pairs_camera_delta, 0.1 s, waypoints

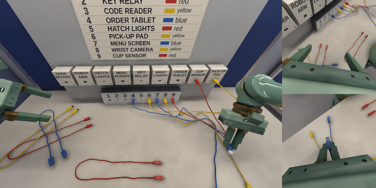R 323 182 381, -18 96 24, -94 -24 26, 14. L -334 41 370, 55 33 77, 50 60 -62, 110. Base. Head -3 44. Camera 502, 0 -72 -70

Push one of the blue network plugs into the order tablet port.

R: position x=-15 y=-9 z=-3 rotation rx=+0.5 ry=+7.2 rz=+7.7 grip=-14 | L: position x=+1 y=+0 z=+0 rotation rx=-0.1 ry=-0.3 rz=-0.2 | base forward=+0 left=+0 turn_left=+0.0 | head pan=-0.3 tilt=-0.4
